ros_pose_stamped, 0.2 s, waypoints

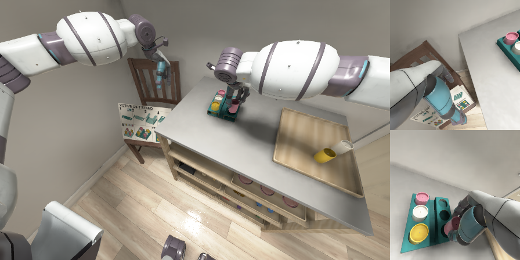R 758 38 944, 0 0 -100, 83 -55 0, 36, tips 21 30 153, 30 86 154, 6 87 154. L 735 422 967, -37 -12 -92, -92 -12 38, 68, tips 22 2 154, 22 -118 154, 9 -54 93. Base. Head 22 52. Camera 209 28 1375, 57 23 -79, 38 -93 0
right_pose: {position: {x: 0.7583, y: 0.0378, z: 0.9435}, orientation: {x: 0.882, y: 0.472, z: -0.003, w: 0.001}}
right_gripper: {position: 0.0362}
right_thumb: {thumb_x: 0.0210, thumb_y: 0.0297, thumb_z: 0.1529}
right_index: {index_x: 0.0299, index_y: 0.0858, index_z: 0.1545}
right_middle: {middle_x: 0.0058, middle_y: 0.0868, middle_z: 0.1540}
left_pose: {position: {x: 0.7345, y: 0.4216, z: 0.9672}, orientation: {x: 0.742, y: -0.640, z: -0.103, w: 0.168}}
left_gripper: {position: 0.0676}
left_thumb: {thumb_x: 0.0217, thumb_y: 0.0019, thumb_z: 0.1535}
left_index: {index_x: 0.0216, index_y: -0.1180, index_z: 0.1545}
left_middle: {middle_x: 0.0089, middle_y: -0.0543, middle_z: 0.0930}
base: {forward: 0.0000, left: 0.0000, turn_left: 0.000}
head: {pan: 0.385, tilt: 0.909}

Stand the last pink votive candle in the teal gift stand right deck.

right_pose: {position: {x: 0.7587, y: 0.0388, z: 0.9168}, orientation: {x: 0.881, y: 0.472, z: -0.003, w: 0.001}}
right_gripper: {position: 0.0214}
right_thumb: {thumb_x: 0.0221, thumb_y: 0.0410, thumb_z: 0.1500}
right_index: {index_x: 0.0292, index_y: 0.0775, index_z: 0.1520}
right_middle: {middle_x: 0.0057, middle_y: 0.0836, middle_z: 0.1531}
left_pose: {position: {x: 0.7345, y: 0.4213, z: 0.9668}, orientation: {x: 0.740, y: -0.644, z: -0.102, w: 0.165}}
left_gripper: {position: 0.0674}
left_thumb: {thumb_x: 0.0217, thumb_y: 0.0018, thumb_z: 0.1536}
left_index: {index_x: 0.0218, index_y: -0.1179, index_z: 0.1544}
left_middle: {middle_x: 0.0089, middle_y: -0.0543, middle_z: 0.0921}
base: {forward: 0.0000, left: 0.0001, turn_left: 0.000}
head: {pan: 0.383, tilt: 0.907}
